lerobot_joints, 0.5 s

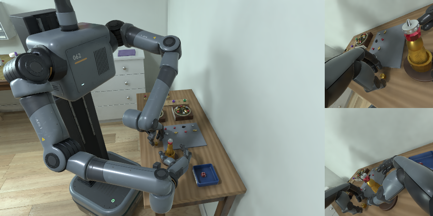R joints 25 20 -13 72 102 -83 -5, 513 -39 842, -67 70 -26, 72 69 0, 78, tips 17 -1 124, 28 91 125, 6 97 125, -13 40 66. L joints 86 20 -104 90 -102 95 -12, 400 26 792, 0 0 -100, -20 -98 0, 29, tips 17 -24 124, 26 -69 124, 6 -70 124, -13 -40 66. Torso joints 644. Base. Camera 709 -512 1441, -37 72 -59, 89 45 0
{"right_j1.pos": 25.2, "right_j2.pos": 19.7, "right_j3.pos": -13.3, "right_j4.pos": 71.8, "right_j5.pos": 102.3, "right_j6.pos": -83.1, "right_j7.pos": -5.5, "right_grip.pos": 81, "right_thumb_x.pos": 17.0, "right_thumb_y.pos": -0.6, "right_thumb_z.pos": 123.9, "right_index_x.pos": 27.6, "right_index_y.pos": 90.7, "right_index_z.pos": 124.8, "right_middle_x.pos": 5.6, "right_middle_y.pos": 96.7, "right_middle_z.pos": 124.6, "right_ring_x.pos": -13.1, "right_ring_y.pos": 40.2, "right_ring_z.pos": 66.3, "left_j1.pos": 85.7, "left_j2.pos": 20.2, "left_j3.pos": -104.1, "left_j4.pos": 89.6, "left_j5.pos": -102.2, "left_j6.pos": 94.6, "left_j7.pos": -12.2, "left_grip.pos": 31, "left_thumb_x.pos": 16.6, "left_thumb_y.pos": -23.7, "left_thumb_z.pos": 123.6, "left_index_x.pos": 25.6, "left_index_y.pos": -69.5, "left_index_z.pos": 124.4, "left_middle_x.pos": 5.6, "left_middle_y.pos": -69.9, "left_middle_z.pos": 124.3, "left_ring_x.pos": -13.1, "left_ring_y.pos": -40.0, "left_ring_z.pos": 66.4, "t1.pos": 643.9, "forward.pos": 0.0, "left.pos": 0.0, "turn_left.pos": 0.0}

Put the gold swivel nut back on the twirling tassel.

{"right_j1.pos": 22.7, "right_j2.pos": 18.8, "right_j3.pos": -14.5, "right_j4.pos": 75.0, "right_j5.pos": 101.2, "right_j6.pos": -81.3, "right_j7.pos": -4.7, "right_grip.pos": 45, "right_thumb_x.pos": 17.0, "right_thumb_y.pos": 16.0, "right_thumb_z.pos": 123.8, "right_index_x.pos": 26.8, "right_index_y.pos": 77.4, "right_index_z.pos": 124.9, "right_middle_x.pos": 5.6, "right_middle_y.pos": 76.2, "right_middle_z.pos": 124.7, "right_ring_x.pos": -13.3, "right_ring_y.pos": 40.2, "right_ring_z.pos": 66.4, "left_j1.pos": 84.4, "left_j2.pos": 19.0, "left_j3.pos": -105.0, "left_j4.pos": 87.8, "left_j5.pos": -103.2, "left_j6.pos": 93.4, "left_j7.pos": -12.2, "left_grip.pos": 31, "left_thumb_x.pos": 16.7, "left_thumb_y.pos": -23.6, "left_thumb_z.pos": 123.6, "left_index_x.pos": 25.6, "left_index_y.pos": -70.3, "left_index_z.pos": 124.4, "left_middle_x.pos": 5.6, "left_middle_y.pos": -69.5, "left_middle_z.pos": 124.3, "left_ring_x.pos": -13.2, "left_ring_y.pos": -39.9, "left_ring_z.pos": 66.5, "t1.pos": 643.9, "forward.pos": 0.0, "left.pos": 0.0, "turn_left.pos": 0.0}
